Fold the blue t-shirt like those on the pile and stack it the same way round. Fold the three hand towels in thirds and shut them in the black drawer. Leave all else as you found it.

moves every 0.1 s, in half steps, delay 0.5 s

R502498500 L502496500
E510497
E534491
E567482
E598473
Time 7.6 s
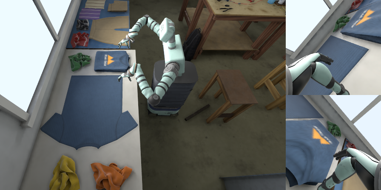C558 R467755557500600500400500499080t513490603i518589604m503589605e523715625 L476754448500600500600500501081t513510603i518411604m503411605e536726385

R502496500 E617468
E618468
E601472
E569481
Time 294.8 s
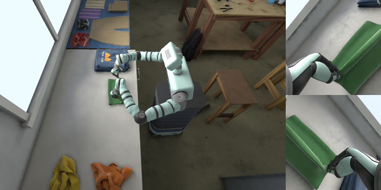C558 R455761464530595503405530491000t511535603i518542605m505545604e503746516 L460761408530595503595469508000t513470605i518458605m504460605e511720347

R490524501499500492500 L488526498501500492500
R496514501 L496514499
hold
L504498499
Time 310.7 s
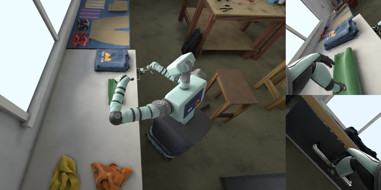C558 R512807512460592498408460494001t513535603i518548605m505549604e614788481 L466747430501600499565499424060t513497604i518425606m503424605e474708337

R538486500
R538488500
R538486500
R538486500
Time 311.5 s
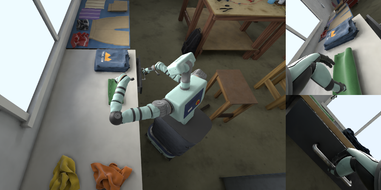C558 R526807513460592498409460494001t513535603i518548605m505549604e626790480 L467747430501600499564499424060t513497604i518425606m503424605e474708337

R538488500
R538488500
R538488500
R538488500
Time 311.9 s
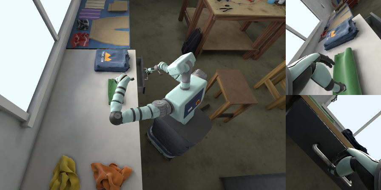C558 R533807513460592498408460494001t513535603i518548604m505549604e633791480 L467747430501600499565499424060t513497604i518425606m503424605e474708337

R538488500
R537488499
R537488499
R535488500
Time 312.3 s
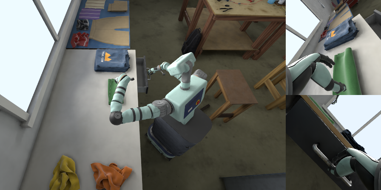C558 R540807514460592498409460494001t513535603i518548604m505549604e638791479 L467747430501600499565499424060t513497604i518425606m503424605e474708337

R534488499
R531488498
R531488498
R531488498
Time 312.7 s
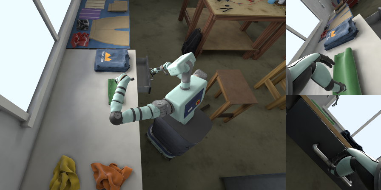C558 R548807514460592498409460494000t513535603i518548604m505549604e646790478 L467747430501600499565499424060t513497604i518425606m503424605e474708337

R528488498
R523488498500498503500
hold
hold
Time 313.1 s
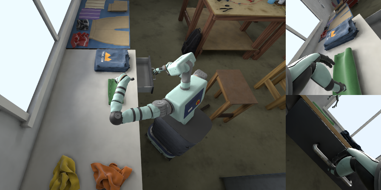C558 R554807514460592498409460494000t513535603i518548604m505549604e650790477 L467747430501600499565499424060t513497604i518425606m503424605e474708337

hold
R506488497
R510488496
R514488498
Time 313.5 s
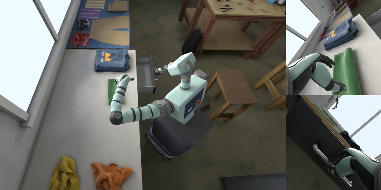C558 R559807515459591497409459494000t513535603i518548604m505549604e654789476 L467747430501600499565499424060t513497604i518425606m503424605e474708337

R514488498
R516488496
R516488496
R516488496
R514488498
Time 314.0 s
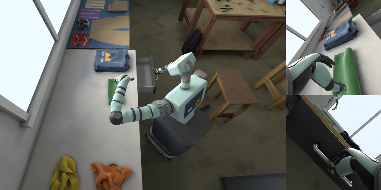C558 R560807515459591497409459493000t513535603i518547604m505548604e656789476 L467747430501600499565499424060t513497604i518425606m503424605e474708337

R517488498
R517488498
R516488496
R514488498
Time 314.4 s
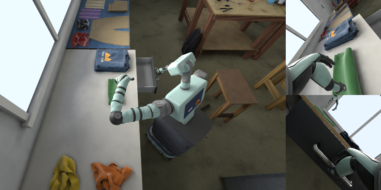C558 R562807515459591497409459494000t513536603i518547604m505548604e657788475 L467747430501600499565499424060t513497604i518425606m503424605e474708337

R514488498
R516488496
R516488496
R517488498
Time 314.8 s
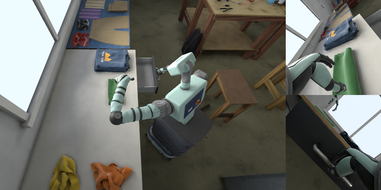C558 R565807515459591497409459493000t513536603i518547604m505548604e659788475 L467747430501600499565499424060t513497604i518425606m503424605e474708337

R514488498
R514488498
R516488496
R517488498
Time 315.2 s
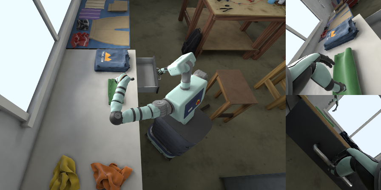C558 R567807515459591497409459493000t513536603i518547604m505548604e661787474 L467747430501600499565499424060t513497604i518425606m503424605e474708337

R516488499
R514488498
R514488498
R514488498
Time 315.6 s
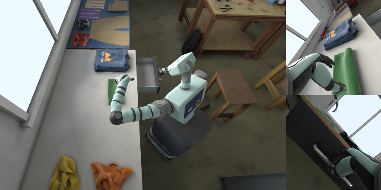C558 R569808515459591497409459493000t513536603i518547604m505548604e663787474 L467747430501600499565499424060t513497604i518425606m503424605e474708337

R516488496500500503500
R517488498
R517488498
R514488498
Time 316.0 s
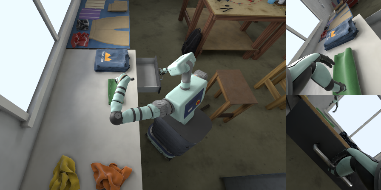C558 R572808516459591497409459493000t513536603i518547604m505548604e665786473 L467747430501600499565499424060t513497604i518425606m503424605e474708337

R514488498
R514488498
R517488498
R517488498
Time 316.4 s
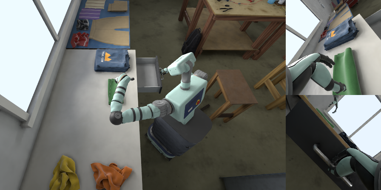C558 R575808516458591497409458494000t513536603i518547604m505548604e667786472 L467747430501600499565499424060t513497604i518425606m503424605e474708337

R514488498
R514488498
R516488496
R517488498501498501500
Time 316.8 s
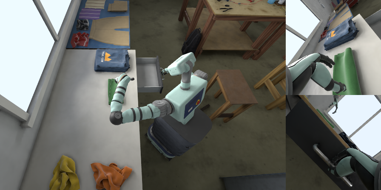C558 R577808516458591497409458494000t513536603i518547604m505548604e668785471 L467747430501600499565499424060t513497604i518425606m503424605e474708337

R516488499
R514488498
R514488498
R517488498
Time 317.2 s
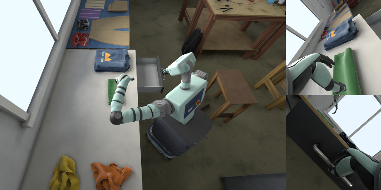C558 R579808516458591497409458494000t513536603i518547604m505548604e670785470 L467747430501600499565499424060t513497604i518425606m503424605e474708337

R517488498
R514488498
R514488498
R514488498t505528483i499480490
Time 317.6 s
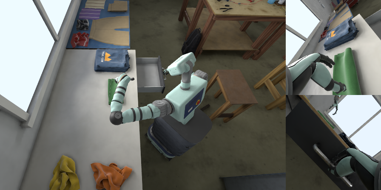C558 R582808516458591497410458493000t513536603i518547604m505548604e671784470 L467747430501600499565499424060t513497604i518425606m503424605e474708337

R516488499
R517488498
R517488498
R516488499
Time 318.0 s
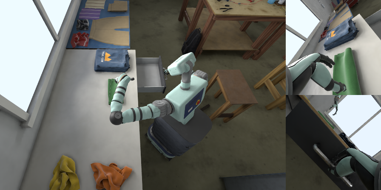C558 R585808516458591497410458493000t513536603i518547604m505548604e673783469 L467747430501600499565499424060t513497604i518425606m503424605e474708337

R514488498
R514488498
R516488499
R516488499
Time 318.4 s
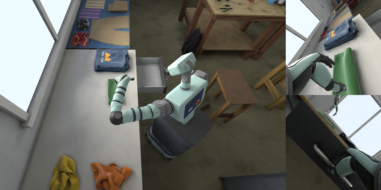C558 R587808517458591497410458493000t513536603i517547604m505548604e675783468 L467747430501600499565499424060t513497604i518425606m503424605e474708338

R517488498
R516488499
R516488499
R516488499
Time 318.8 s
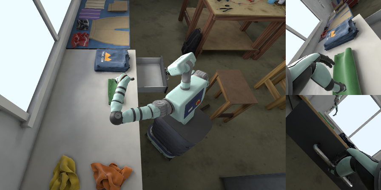C558 R590808517458591497410458493000t512536603i516547604m505548604e676782467 L467747430501600499565499424060t513497604i518425606m503424605e474708338

R516488499
R516488499
R516490499
R516490499
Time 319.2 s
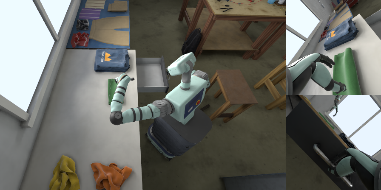C558 R592808517458591497410458493000t513536603i516547604m505548604e677781467 L467747430501600499565499424060t513497604i518425606m503424605e474708338

R514488498
R514488498
R516488499
R517488498
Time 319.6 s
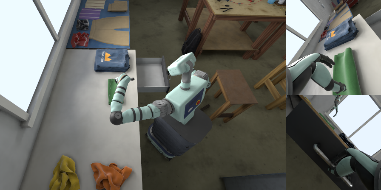C558 R595808517458591497410458493000t513536603i516547604m505548604e679781466 L467747430501600499565499424060t513497604i518425606m503424605e474708338

R516488499
R516488499
R514488498
R514488498
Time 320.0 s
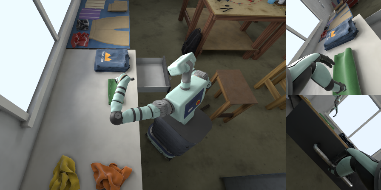C558 R597808517458591497410458493000t513536602i516547604m505547604e680780465 L467747430501600499565499424060t513497604i518425606m503424605e474708338

R514488498
R511488498
hold
hold
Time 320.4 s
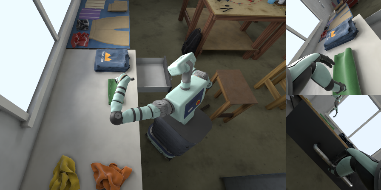C558 R599808517458591497410458493000t513536602i516547604m505547604e681779464 L467747430501600499565499424060t513497604i518425606m503424605e474708338

R500496497
hold
hold
hold
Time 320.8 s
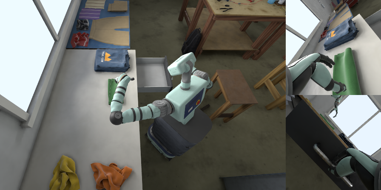C558 R601808518458591497410458493000t513536602i516547604m505547604e682779464 L467747430501600499565499424060t513497604i518425606m503424605e474708338

R503490497
R500496497
hold
hold
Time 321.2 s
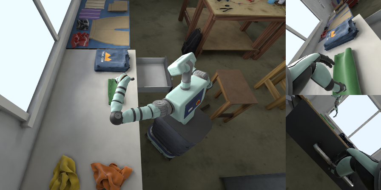C558 R601808517458591497410457493000t513538602i516546604m505545603e682779463 L467747430501600499565499424060t513497604i518425606m503424605e474708338

hold
Rt503517492i500488495m500497499
Rt501504498i500497499m500499500
Rt500499500i500501500m500501500
Rt500499500i500501500m500502500
Rt500499500i500501500m500502500
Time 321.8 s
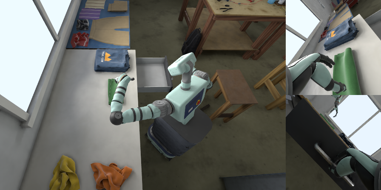C558 R601809517458591497410457493000t513539601i516545604m504544602e682779463 L467747430501600499565499424060t513497604i518425606m503424605e474708338

Rt500499500i500502500m500503500
Rt500491500i500508500m500508500
Rt500481501i500515501m500515502
Rt500481502i501513501m499514502
Rt500488502m499509502
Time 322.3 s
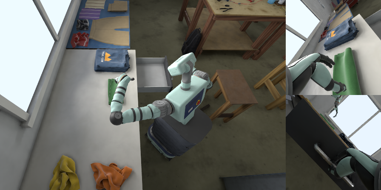C558 R601808517458591497410457493000t512536602i516547604m505546603e682779464 L467747430501600499565499424060t513497604i518425606m503424605e474708338

Ri501503500
hold
hold
hold
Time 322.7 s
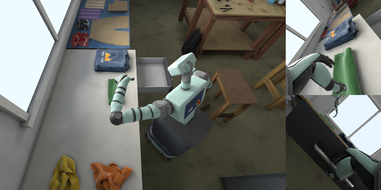C558 R601808517458591497410457493021t512523603i516558605m505557604e682779464 L467747430501600499565499424060t513497604i518425606m503424605e474708338

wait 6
R516474499
R530452500
R528448501
R521452502
R510450502500502497500
R503444500499506493500
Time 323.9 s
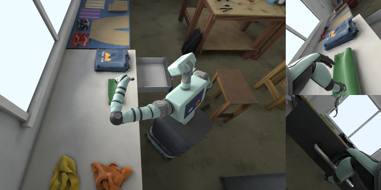C558 R601808517458591497410458493035t512515605i518563605m504563605e682779464 L467747430501600499565499424060t513497604i518425606m503424605e474708338

R497438497499506490500
R494434497499508487500
R492432500501508486500
R490432501501508486500
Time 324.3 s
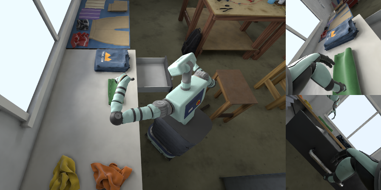C558 R607798518458591497410458493035t512515605i518563605m504563605e687773464 L467747430501600499565499424060t513497604i518425606m503424605e474708338

R492440500501510486500e507448537
R489448497499510487500e503454533
R480456494499512490500
R472460493499512493500
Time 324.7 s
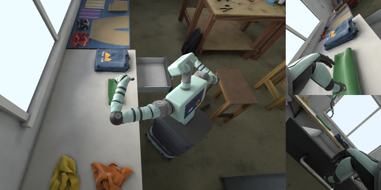C558 R607786518465594499406465497035t512515605i518563605m504563605e692764469 L467747430501600499565499424060t513497604i518425606m503424605e474708338

R461464490500512494500
R450466487500514494500
R440466482497514494500
R434468479497512494500
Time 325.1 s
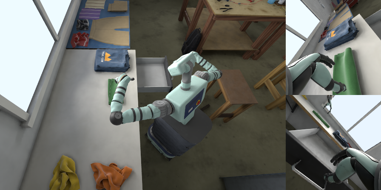C558 R604773518476597501403476504035t512515605i518563605m504563605e695752477 L467747430501600499565499424060t513497604i518425606m503424605e474708338

R430470477500512494500
R430470475500512494500
R440474479499512496500e440404544
R453480484497512497500e445462537
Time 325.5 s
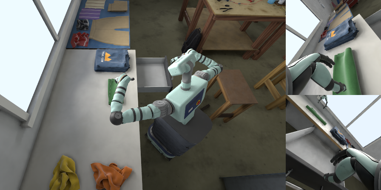C558 R596766516482598502403482514035t512515605i518563605m504563605e692741486 L467747430501600499565499424060t513497604i518425606m503424605e474708338

R454480485499510499500
R447476484500508497500
R444474481499510496500
R443474479499510496500
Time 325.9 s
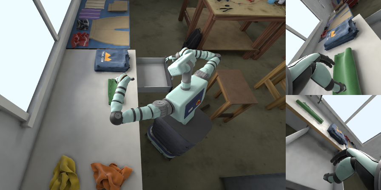C558 R579759511489599503404488525035t512515605i518563605m504563605e678715502 L467747430501600499565499424060t513497604i518425606m503424605e474708338

R443476479499508496500
R446478479499508496500
R448480480500510497500
R450480481499510499500
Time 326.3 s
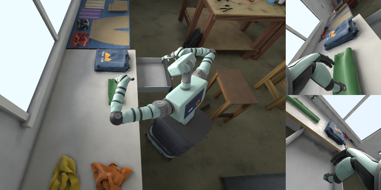C558 R570756509491600502406491532035t512515605i518563605m504563605e668720509 L467747430501600499565499424060t513497604i518425606m503424605e474708338

R451480480499508499500
R456484478500506497500
R458486479499508499500
R461486481499508499500
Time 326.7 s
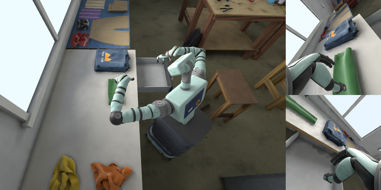C558 R557751505496600501408496539035t512515605i518563605m504563605e649725517 L467747430501600499565499424060t513497604i518425606m503424605e474708338

R465486483499506499500
R481490491
R496494496500500500500
hold
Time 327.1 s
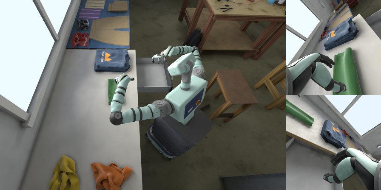C558 R545748500499600501411499545035t512515605i518563605m504563605e630723519 L467747430501600499565499424060t513497604i518425606m503424605e474708338

R503498500
B500500501
B502501508
B505502521
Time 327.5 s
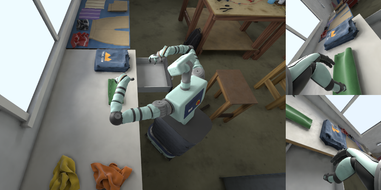C558 R538746497500600500413500549035t512515605i518563605m504563605e623722519 L467747430501600499565499424060t513497604i518425606m503424605e474708338

B509503535
B512505547
B514506557
B516507565
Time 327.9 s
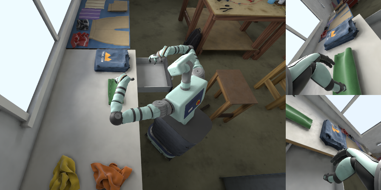C558 R538746497500600500413500549035t512515605i518563605m504563605e622722519 L467747430501600499565499424060t513497604i518425606m503424605e474708337

B518508570
B518508573
B518507573
B517507569
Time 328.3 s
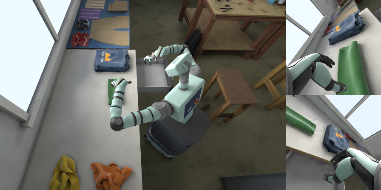C558 R524746492500600500408500540035t512515605i518563605m504563605e605722522 L459747417501600499572499430060t513497604i518425606m503424605e476708326

B515507563
B513506554
B511504543
B508503530
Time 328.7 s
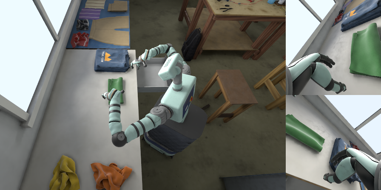C558 R491746472500600500401500517035t512515605i518563605m504563605e559722520 L446747384501600500586499449060t513497604i518425606m503424605e486708297

B504502516
R505496503
hold
hold
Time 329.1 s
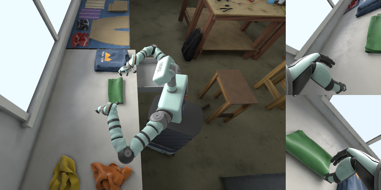C558 R472746454500600500400500500035t512515605i518563605m504563605e536722514 L442747360501600500593499464060t513497604i518425606m503424605e494708283

hold
hold
hold
hold
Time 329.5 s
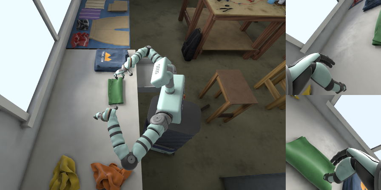C558 R466746447500600500400500494035t512515605i518563605m504563605e526722511 L442747351501600500595499470060t513497604i518425606m503424605e498708278

hold
R495498505t500496500i500505500m500505500 L504496520500496500500
R485500509500500498500t500490500i500510500m500510500 L505498540500492498500
R479502510500498498500t501488500i500511500m500511500 L506502552500492498500
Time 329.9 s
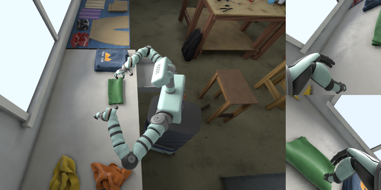C558 R466746447500600500400500494035t512515605i518563605m504563605e526722511 L442747352501600500595499470060t513497604i518425606m503424605e498708278

R477504510500498498500m500508500 L506502556500492498500
R477506510 L509504557500490498500
R477508510502498498500 L511506557500488498500
R476512511i500501500 L509510557500488498500
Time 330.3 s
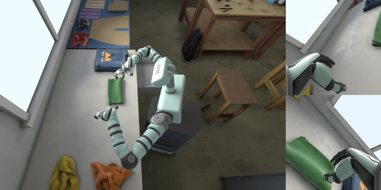C558 R466746447500600500400500494037t512515605i518564605m504564605e526722511 L442747353501600500596499471060t513497604i518425606m503424605e496709279

R474514511500498498500 L507514558500490498500
R474516511 L506518556500490498500
R476518513 L506518556500488500500
R478520512500498498500 L506518556500488500500
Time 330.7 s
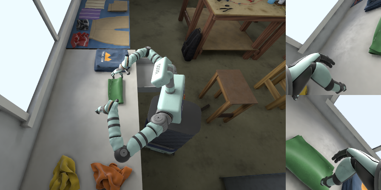C558 R460748450503600500400503493059t513503605i518575605m503575605e524724509 L443749367504600500598496479060t513497604i518425606m503424605e483712291

R478520512 L508520555500488498500
R476522511502500498500 L508520553500488498500
R475524509502498498500 L506518552500488498500
R473526509 L508522553502488498500
